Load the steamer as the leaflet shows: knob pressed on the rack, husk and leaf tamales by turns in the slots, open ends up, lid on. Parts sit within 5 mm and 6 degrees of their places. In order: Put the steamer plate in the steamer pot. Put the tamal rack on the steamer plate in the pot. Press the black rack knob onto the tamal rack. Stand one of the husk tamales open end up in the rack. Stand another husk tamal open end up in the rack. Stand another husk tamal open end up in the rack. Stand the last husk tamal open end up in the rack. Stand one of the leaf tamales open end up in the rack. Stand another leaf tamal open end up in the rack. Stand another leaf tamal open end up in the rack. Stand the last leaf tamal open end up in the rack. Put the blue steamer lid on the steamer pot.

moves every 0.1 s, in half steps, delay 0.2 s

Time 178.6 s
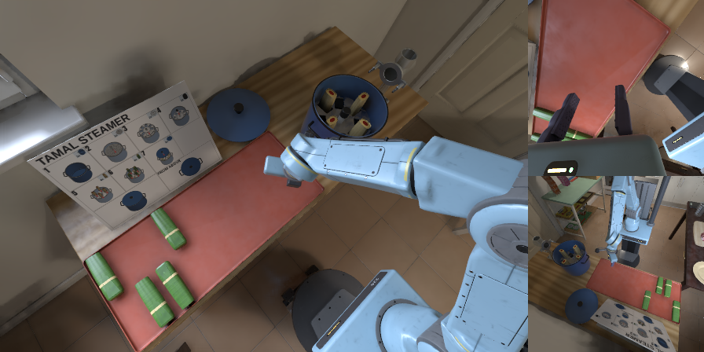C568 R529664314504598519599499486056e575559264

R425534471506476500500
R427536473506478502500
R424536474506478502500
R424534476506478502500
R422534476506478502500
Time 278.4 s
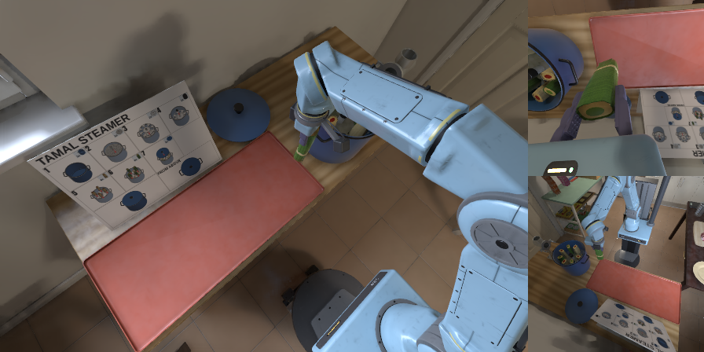C568 R536631325509599491436499423042e574559264

R579476520500472500500
R579486529500470500500
R576492538501470498500
R572496547501470498500
R563500555500472500500
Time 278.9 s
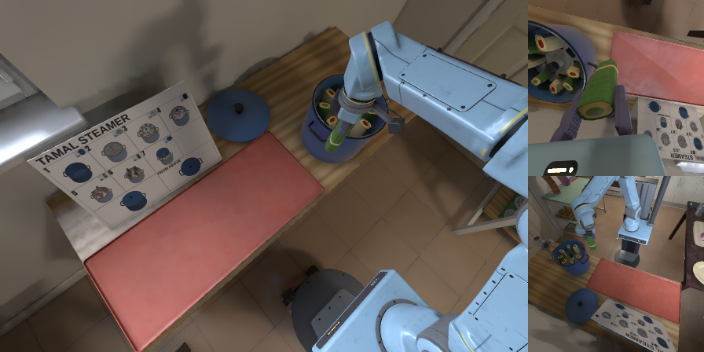C568 R557624329510599493458498409042e586554261

R558500560500472500500
R552504565500474500500
R546514565500478500500
R533536553500484500500
R520556533500492500500
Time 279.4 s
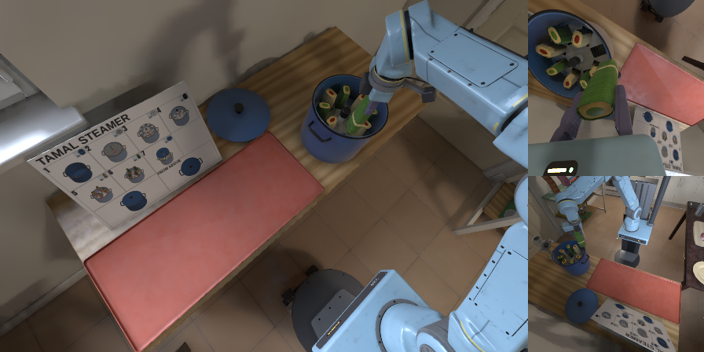C568 R575624346512599496485498401042e592560272

R508558515
R503546505
R501524498502500501500
R501508498
hold
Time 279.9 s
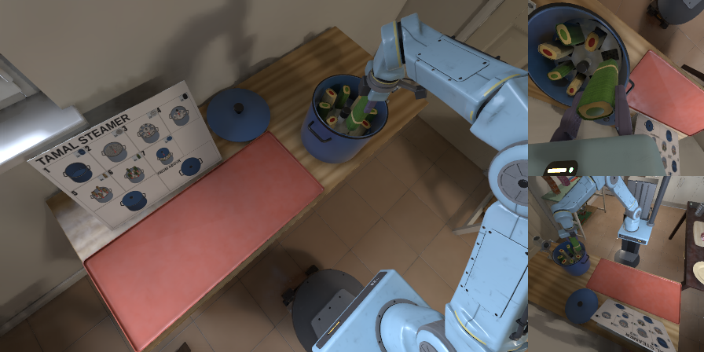C568 R579637353512599497491498400042e593564278

R500500500
hold
R500504500
R500510500500502500500
R499522502500506500500
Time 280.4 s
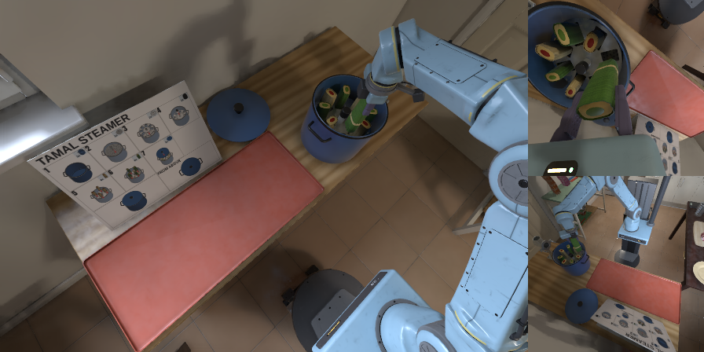C568 R579637352512599497491498400042e593564278

R499532502500508500500
R498540501498510499500
R498544501498510499500
R497544503500510500500
R499542502500510500500
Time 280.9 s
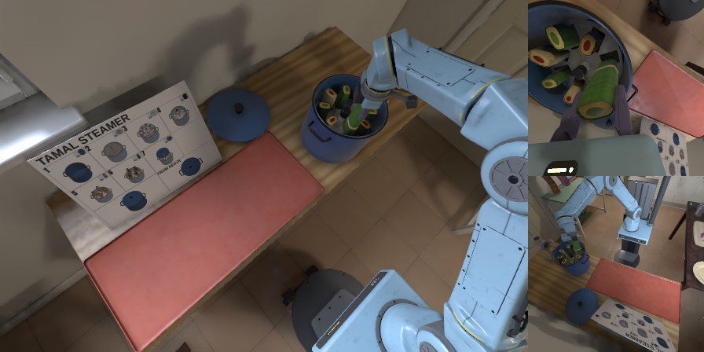C568 R579645353512599495484497401042e592568281

R500532500500508500500
R500522500500506500500
R499510502
hold
hold
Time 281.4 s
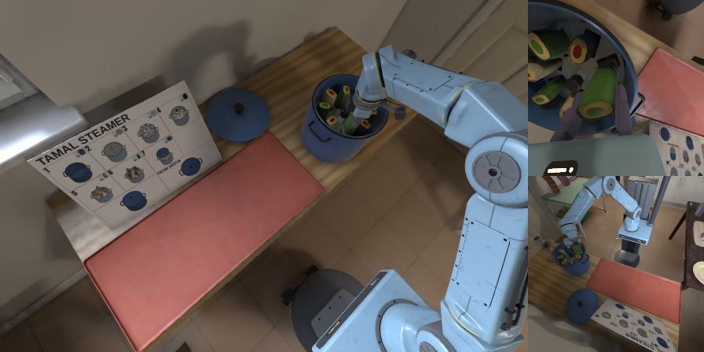C568 R579654353512599494477497403042e591570284

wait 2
R500500500
R500502500
R500506500
R502510499
R501510498
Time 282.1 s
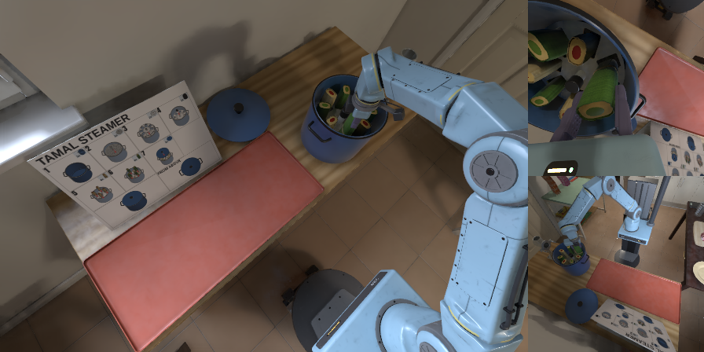C568 R579655353512599494477497403042e591571284

R500510500
R498510499
R500510500
R500510500
R500510500
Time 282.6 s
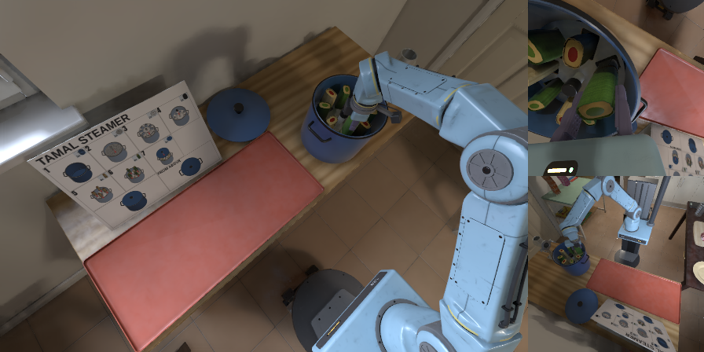C568 R579658353512599494477497403042e591571285

R500510500
R500510500
R500510500
R500510500
R500510500
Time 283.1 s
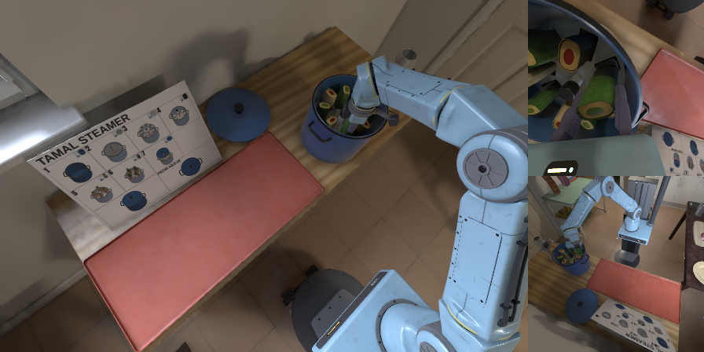C568 R579661353512599494477497403042e591572286

R500510500
R501510498
R501510498
R500510500
R500510500
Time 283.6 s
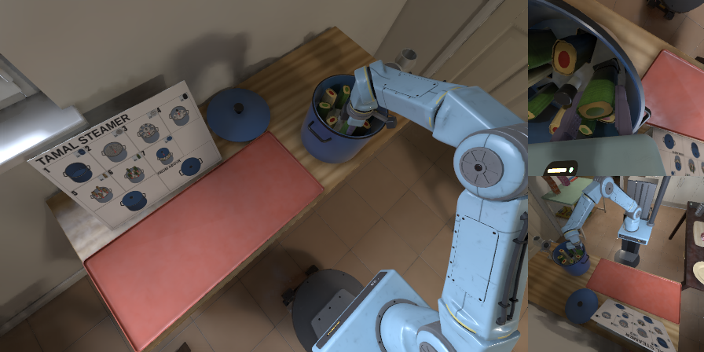C568 R579664353512599494477497403042e591574287

R500510500
R500508500
R500510500
R500510500
R500510500
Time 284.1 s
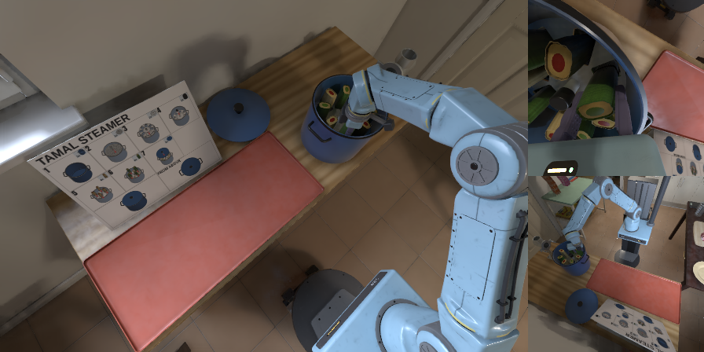C568 R579667353512599494477497403042e590575288

R500510500
R500510500
R500510500
R500512500
R500512500
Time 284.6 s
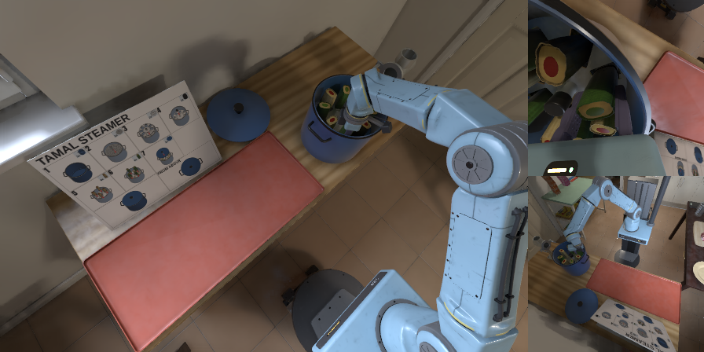C568 R579670353512599494477497403042e590576289

R500510500502500501500
R501508498
R501508498
R500508500
R500500500
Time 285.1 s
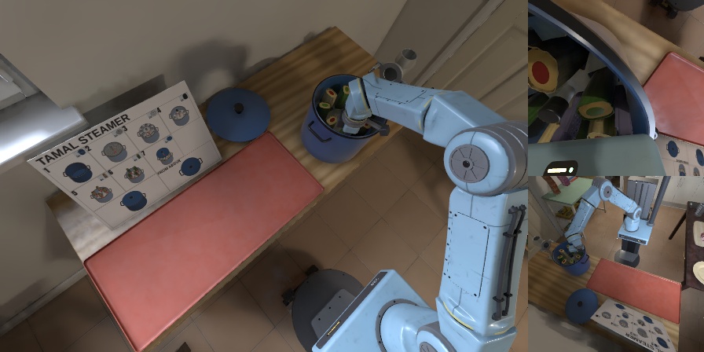C568 R579673353511599495477498403042e590577290

hold
hold
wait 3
R500500500500500500515
R500500500500500500507
hold
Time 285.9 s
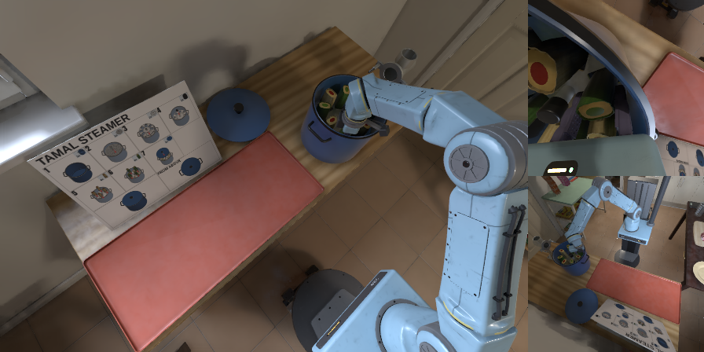C568 R579673353512599495477498403042e590577290

hold
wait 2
R500492500
R501482498
R501466498
R500454500
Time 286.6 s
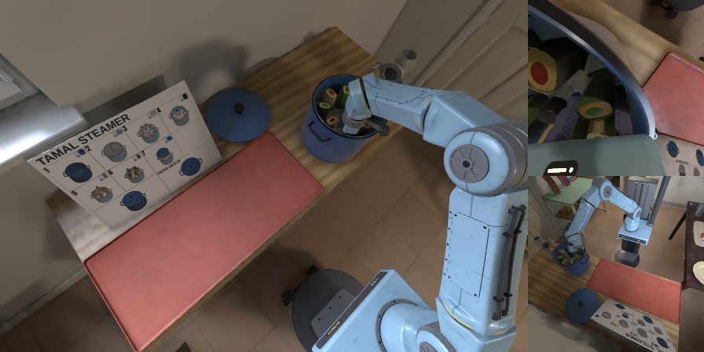C568 R579672353512599495477498403049e590576289

R500448500
R498448499
R498462499
R500476500
hold
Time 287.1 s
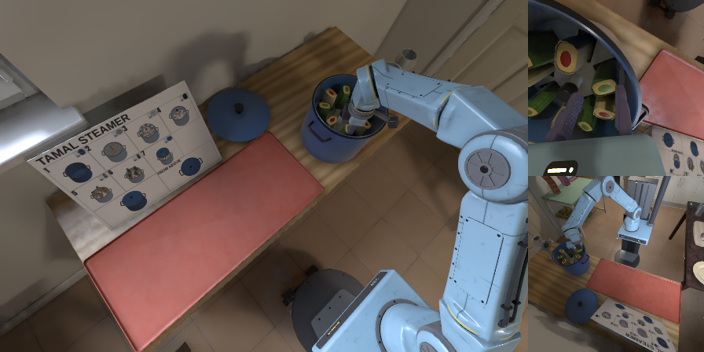C568 R579661353512599495477498403049e591572285

hold
hold
R500500500
R500498500501500498504
R496494501501496498500
R491486502501490496508
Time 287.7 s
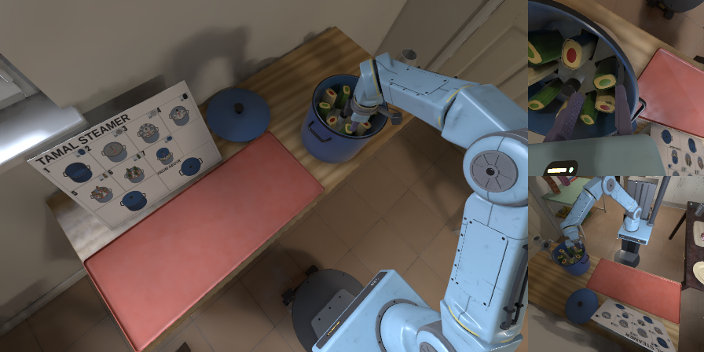C568 R579658353512599495477498403049e591571284

R484476504500480492500
R478472504501472490500
R474474505501470490500
R471478506501470490500
R467482507501470488500
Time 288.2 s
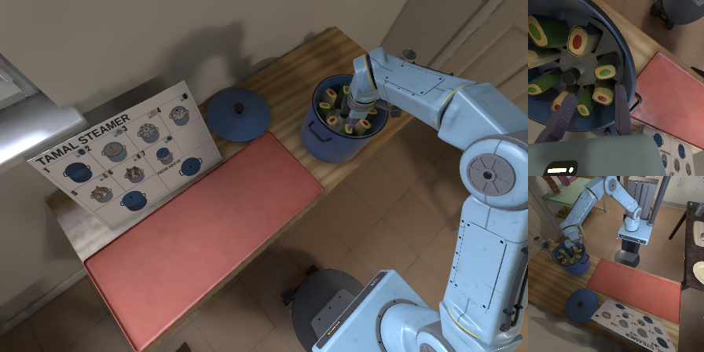C568 R576653353517598498491499400058e588570283

R463486506499470487500
R463490506501472488500
R460494508501470488500
R458496509503470488500
R460498509506470487500
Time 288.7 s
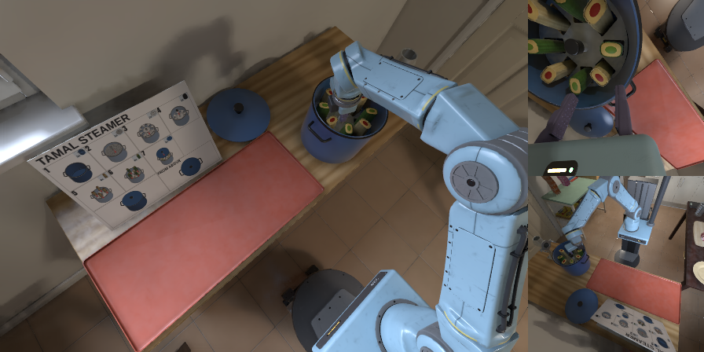C568 R567648355528596505518500402058e582571282

R457500511506470487500
R457504513506472487500
R457508513506472487500
R457510513508470488500
R456510517508470488500
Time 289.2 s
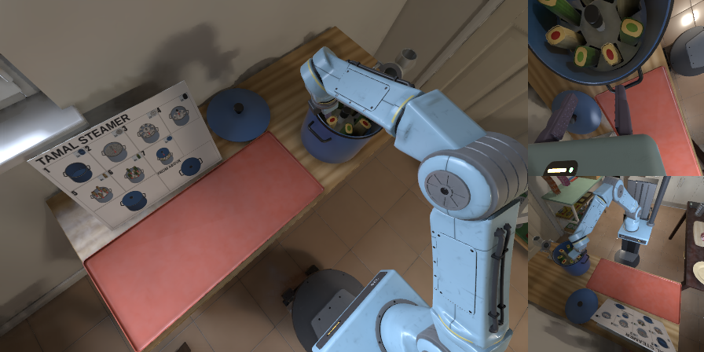C568 R556648358536592518545500411058e573574281

R458512517509472490500
R455514519509472490500
R455514519512472489500
R457518521512472489500
R461518522511472491500
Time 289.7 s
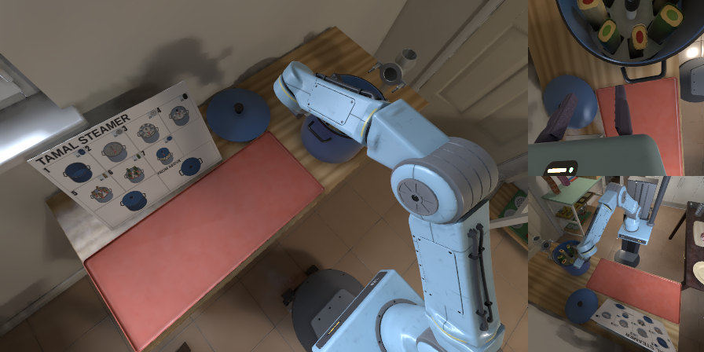C568 R544651362538586534567500426058e565578281

R462518525511472491500
R462520525512472493500
R461524526514470494500
R465528528514472494500
R463532529514472494500
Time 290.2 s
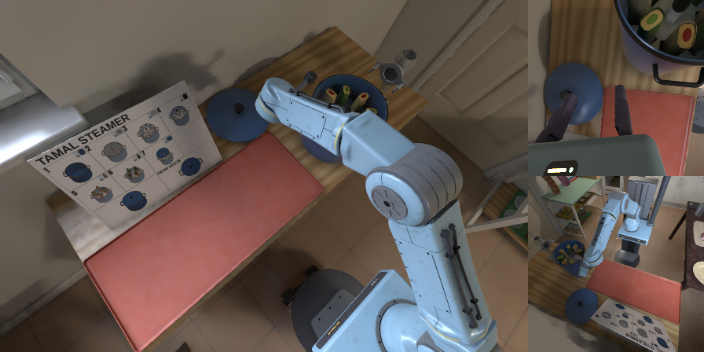C568 R532657369533577555586500448058e557584281

R460534530514472494500
R462534531516472494500
R462536531516472496500
R458540530516472496500
R460542532518472497500
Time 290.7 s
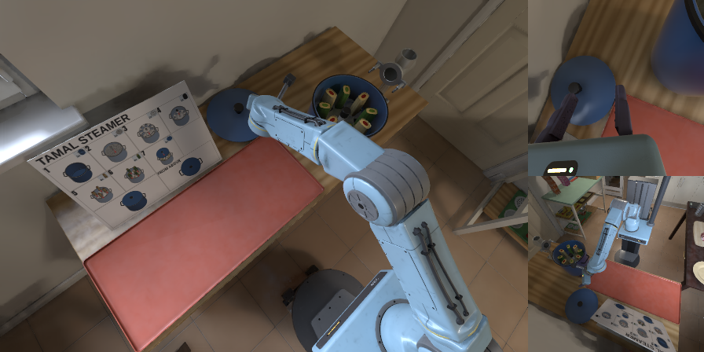C568 R521666377521566572596500473058e551593283

R457546536517472499500
R457546536516474500500
R457548536516474500500e474564509
R455552535516474500500e478572512
R461552537516476500500e482576512
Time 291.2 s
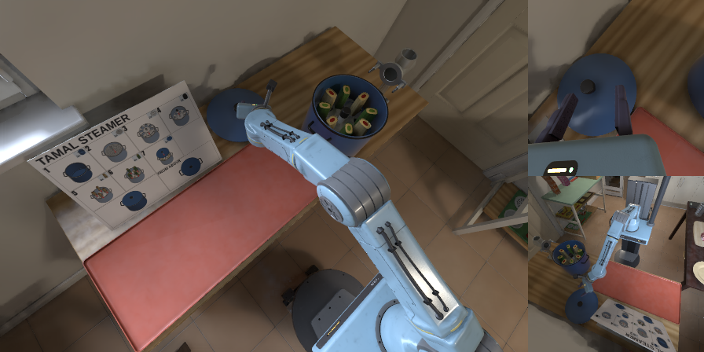C568 R511676386504555583600500495058e545604284

R462550533516478502500
R468540524512482501500
R479526517508488502500
R489510509506494502500
hold
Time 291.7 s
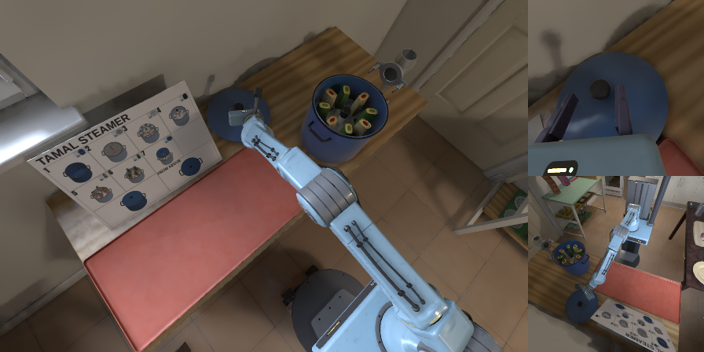C568 R500690394486544589599499516058e540624288

R499498502
hold
hold
R499504502
R498508506500500500497
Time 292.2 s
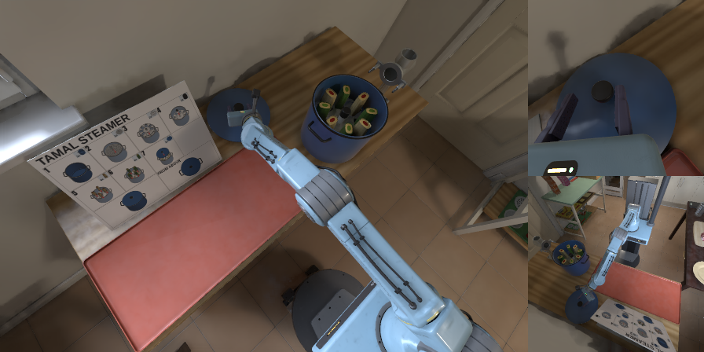C568 R499691395483542589598500519058e541626289

R497514512
R494518515
R494520515
R494520515500500500496
R491518516
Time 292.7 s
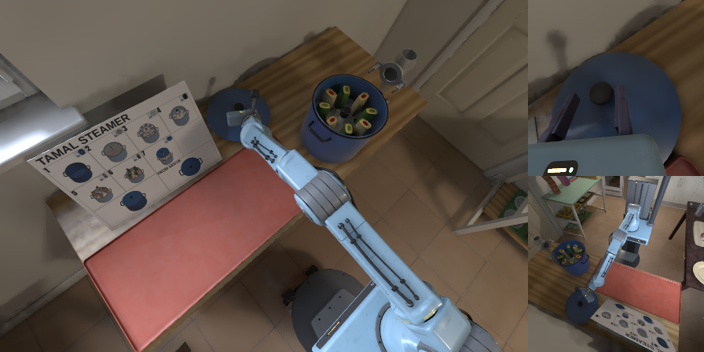C568 R498694397483542589598500519055e541631290

R488518513500500500497
R491514510
R494508507
hold
hold
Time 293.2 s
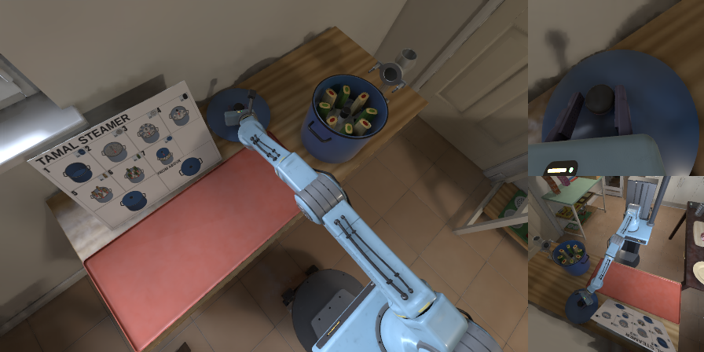C568 R496699401483542589598500518048e544642293

hold
R498500499500500500460
R498500499500500500460
R500500500500500500460
R500500500500498500463
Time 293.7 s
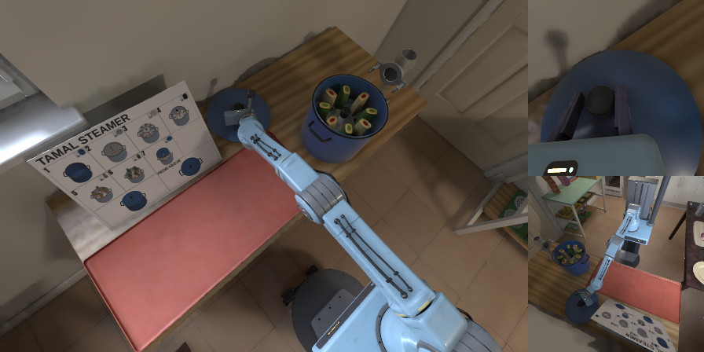C568 R496699401483542589598500518042e544644293

hold
hold
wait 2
R500496500
R500490500
R500478500
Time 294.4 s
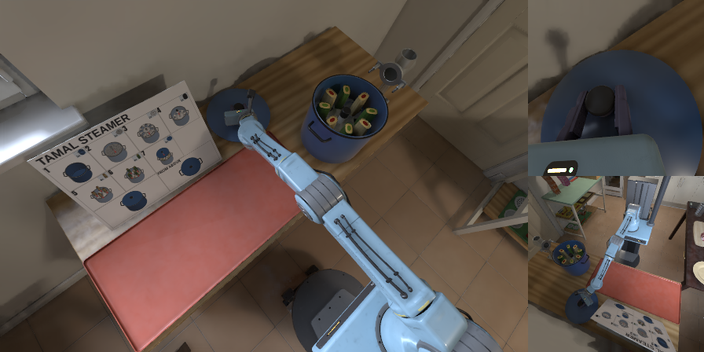C568 R496699401483542589598500519037e544643293

R498466499
R501456498499502502500
R503448497
R505444495
R505446495500504500500
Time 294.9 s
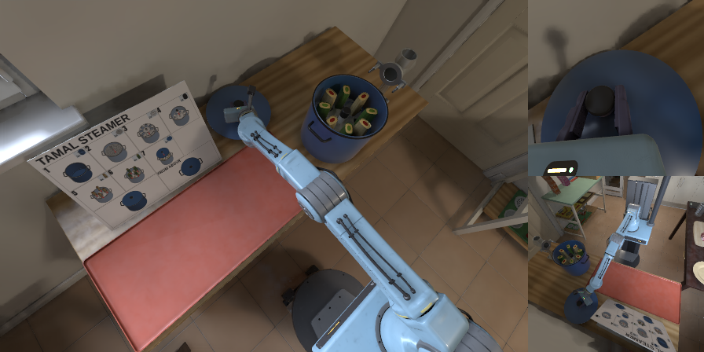C568 R496692401483542589598500519037e543634292

R508448494500506500500
R512448493500506500500
R515446492502506501500
R515446492501508502500
R513446489499508502500
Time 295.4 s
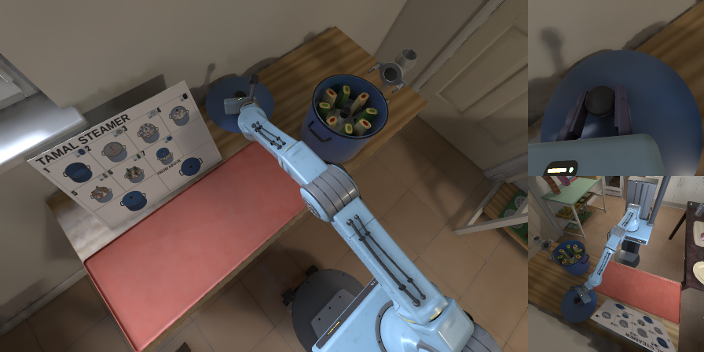C568 R498679400486542590599499515037e543623290

R513448489500508500500
R515450490500508500500
R517450490500508500500
R519450491500506500500
R519450491499506502500
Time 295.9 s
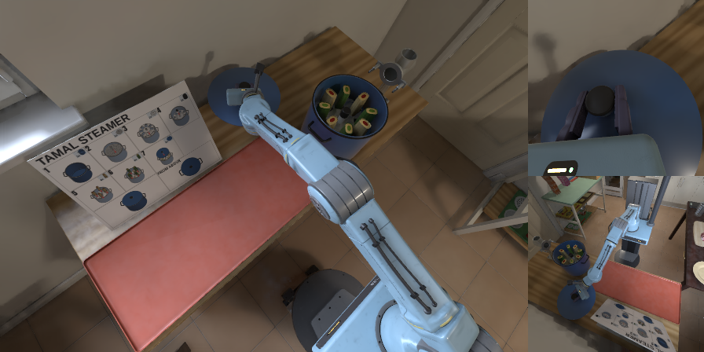C568 R502665397493542590600500508037e544611287

R522450489499508502500
R526450491502510501500
R526454489502508501500
R529456487500510500500
R534458489500510500500
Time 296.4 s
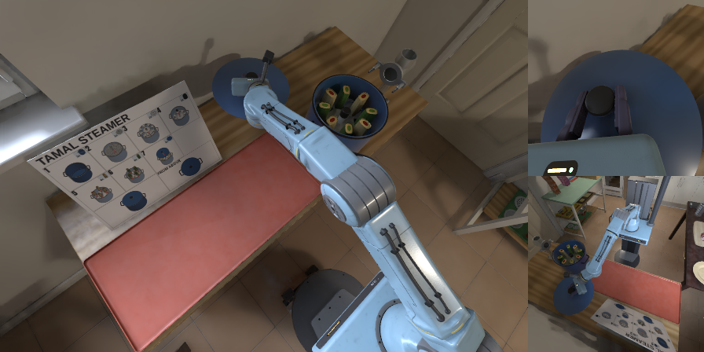C568 R508651394500542591600500500037e547597282

R538466490500510500500
R544470490500512500500
R549472489500512500500
R550478491499510502500e521468491
R550480493501510502500e521472493
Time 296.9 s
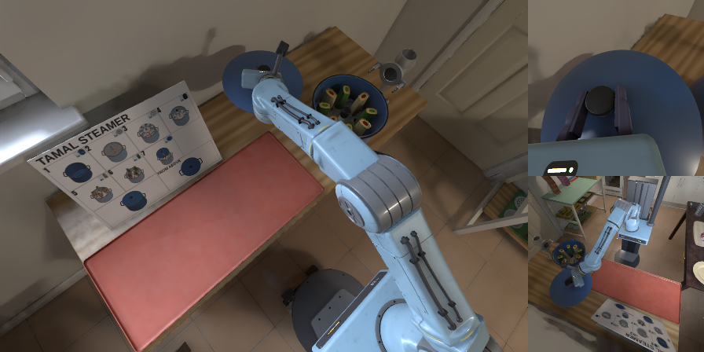C568 R517642391508542590600499492037e550589279

R554482494502512501500
R552486492500512500500
R552492492500510500500
R553496490500510500500
R553496490500512500500
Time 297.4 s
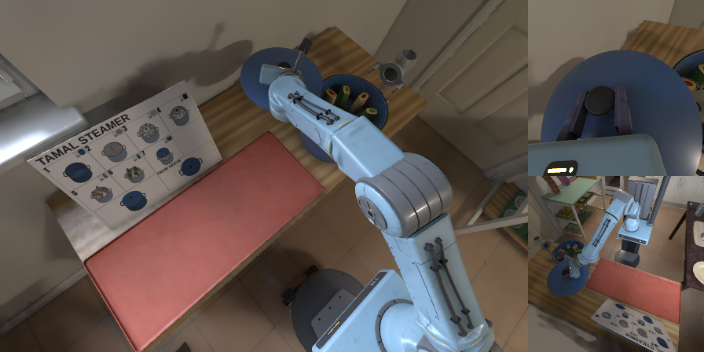C568 R531638389517542589598500482037e554582277

R553498490500512500500
R553500490500512500500
R553500488500512500500
R553502488502512501500
R555504489502512501500
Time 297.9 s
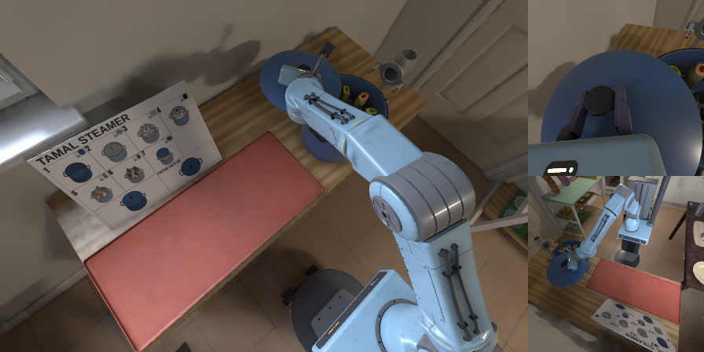C568 R547637387527542587596499471037e558577274

R553506488500512500500
R553504488500510500500
R551506487499510502500
R547508488499510502500
R540506491500510500500
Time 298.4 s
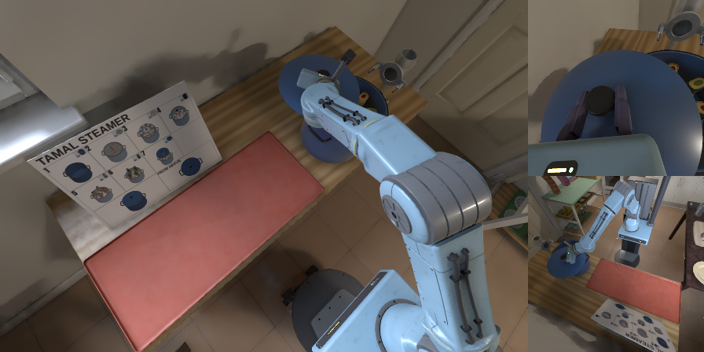C568 R560639384535542584592499462037e559575273

R533504493500508500500
R523504494
R514502496502502501500
hold
hold
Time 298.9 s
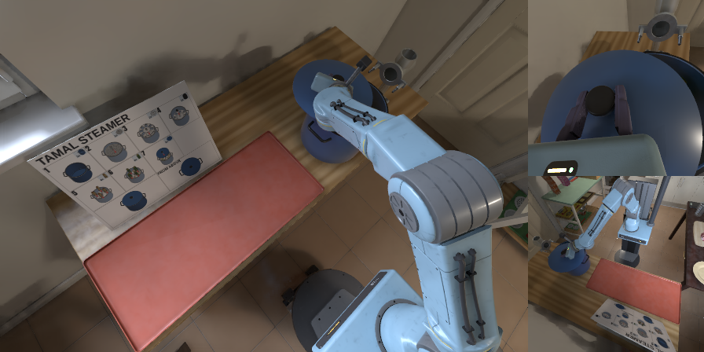C568 R571641382541542581589500455037e561574274

R500498500
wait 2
R504500499
R511500497
R523502494
R529502492
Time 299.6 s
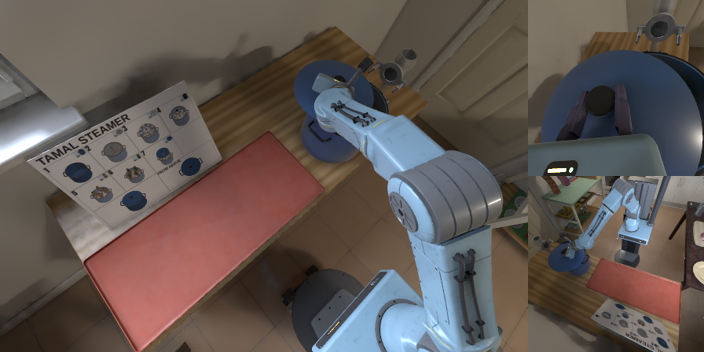C568 R572642381541542581589500455037e561574273

R534504491
R534504491
R536506491
R536506491
R534510491
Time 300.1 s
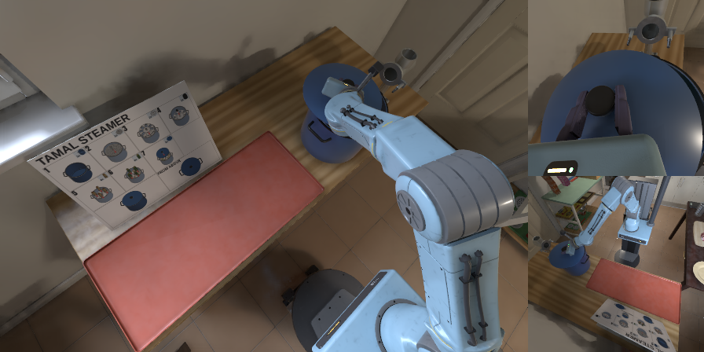C568 R579643380541542581589500455037e563572273

R529512492
R520510495
R511508497
R505504497
R502500499
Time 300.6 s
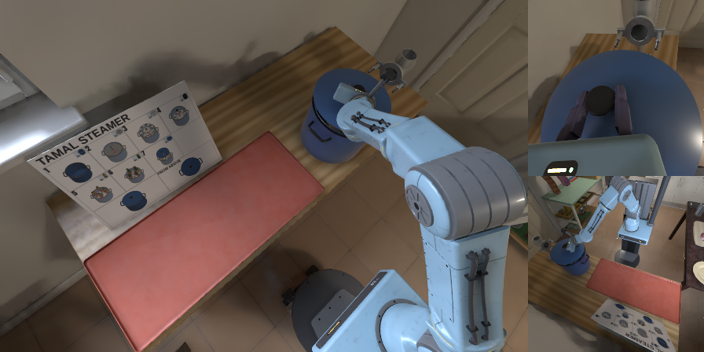C568 R587646378541542581589500455037e566571274

hold
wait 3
R500500500
R500502500
R500504500
R499506498
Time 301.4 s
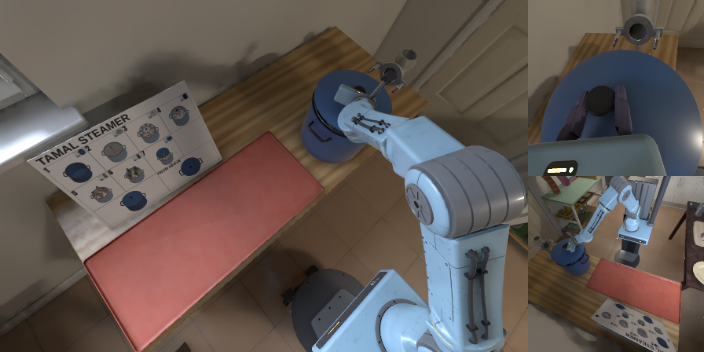C568 R588647378541542581589500455037e566572275

R499506498
R500506500
R500504500
R500504500
R500504500
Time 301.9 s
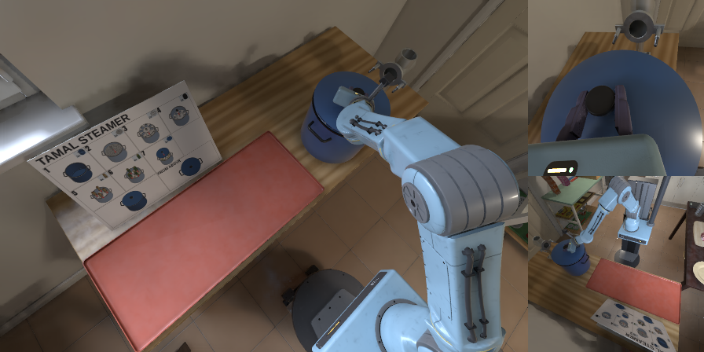C568 R588649378541542581589500455037e566573275

R500506500
R500506500
R501504498
R501504498
R501506498
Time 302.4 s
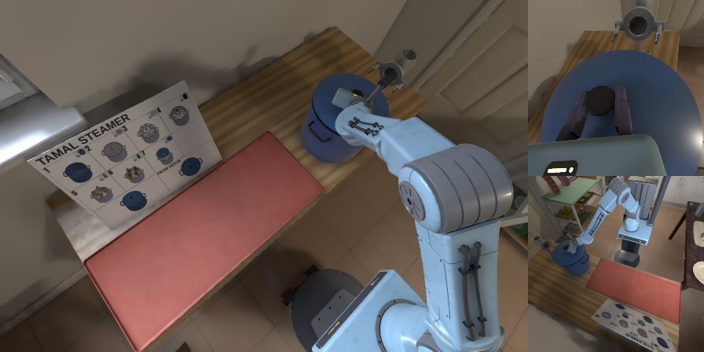C568 R588651378541542581589500455037e565574276

R500498500
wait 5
R498500499
R498502499
hold
hold
R500498500
hold
hold
hold
R500500500500500500519
hold
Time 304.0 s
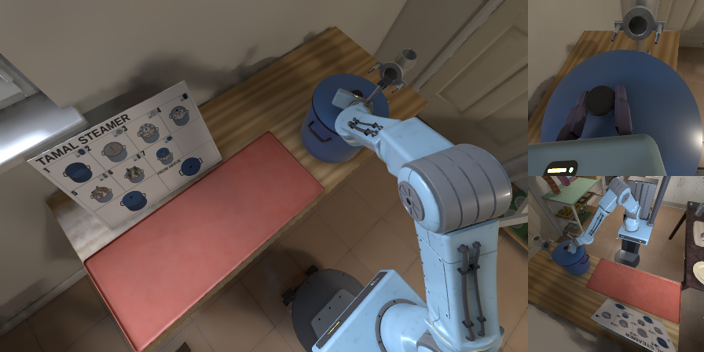C568 R588651378541542581589500455037e565574276

R498502499
hold
hold
hold
R503496497
R506486493500500500510
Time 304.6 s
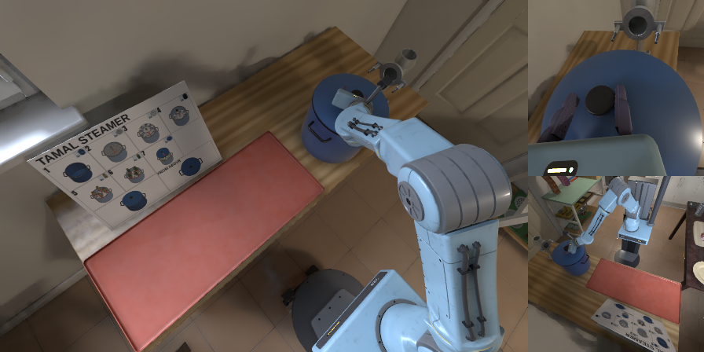C568 R588651377541542581589500455056e565574276

R505468491
R499454487500500500512
R491450481498502501500
R482454474
R472458467495502503500
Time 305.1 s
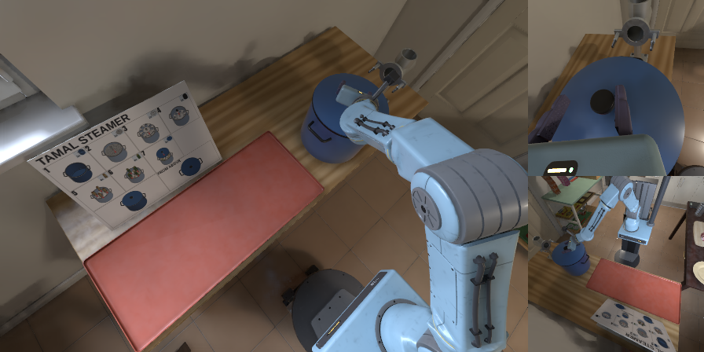C568 R588643375541542581589500455071e566570273

R467466464493502504500
R467468462493502504500
R465470461493502504500
R466470459493504504500
R464468459493504504500
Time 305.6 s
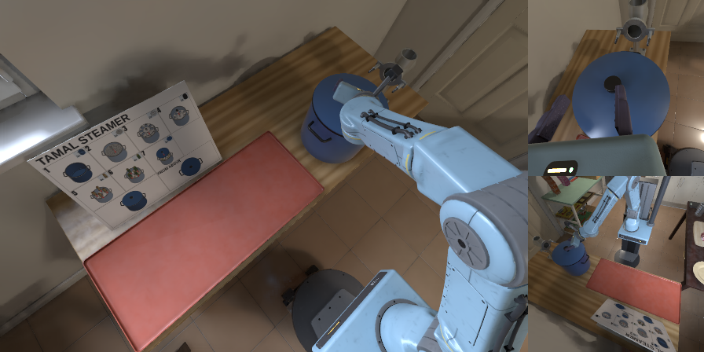C568 R581633366541548578588500453071e568561262

R465468461493502504500
R465468463493502504500
R467468464493502502500
R470472465493502502500
R478480475495502503500
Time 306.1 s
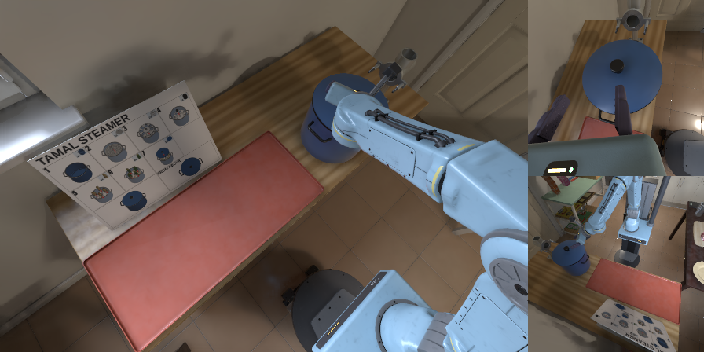C568 R571624355541554573587500451071e571555252

R486486484
hold
R497498497
hold
hold
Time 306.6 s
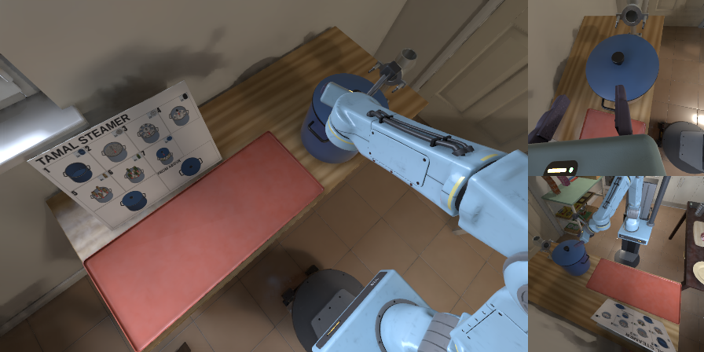C568 R567620350541557571587500450071e573552247

hold
hold
hold
hold
hold
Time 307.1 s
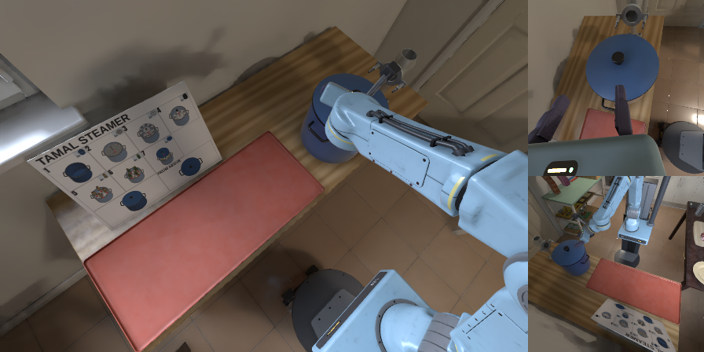C568 R567620349541557571587500450071e573552247

hold
hold
hold
